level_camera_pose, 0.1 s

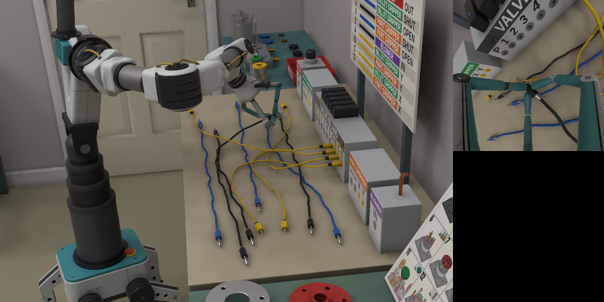R 109 809 1809, 56 78 27, -68 62 -39, 12, tips 0 -10 165, 12 6 165, -12 5 166. Base. Camera 877, -3 45 89, 100 6 0
R527702702556578527432562461012t500500500i500500500m500500500 B500500500

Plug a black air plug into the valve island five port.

R534703692562578512430561464000t500502500i484496490m518496488
